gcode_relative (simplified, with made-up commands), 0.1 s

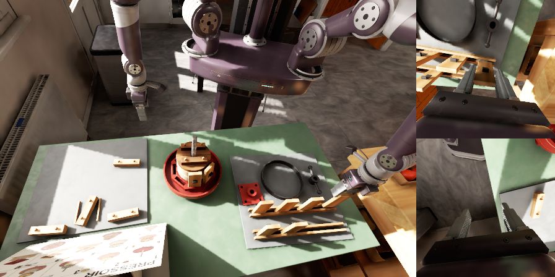R 202 -383 132, 0 0 -100, 95 32 0, 70. L 368 403 141, 0 0 -100, -30 95 0, 45. Base. Camera 744 -41 760, -60 -6 -80, -22 97 9

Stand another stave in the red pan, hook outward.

T1 G91 G1 X-0.2 Y-0.3 Z-0.1
T2 G91 G1 X-0.3 Y0.1 Z1.1 A0.0 B0.0 C0.0 S35.1
